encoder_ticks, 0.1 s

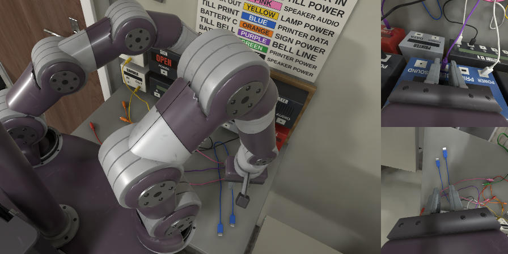R joints 30 -14 47 125 -159 -19 104, 271 -284 207, 12 6 -99, -43 90 0, 24. L joints -35 48 10 73 -23 34 53, 549 -100 200, 37 0 -93, -1 100 0, 25. Torso joints 775. Base. Camera -130 -312 896, 57 26 -78, 48 -88 6
2394,1893,2581,3469,240,1836,3237,24,1646,2593,2165,2874,1788,2431,2654,25,775,0,0,2048

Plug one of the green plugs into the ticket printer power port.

2394,1892,2581,3469,240,1836,3236,24,1634,2545,2176,2917,1780,2429,2673,22,775,0,0,2048
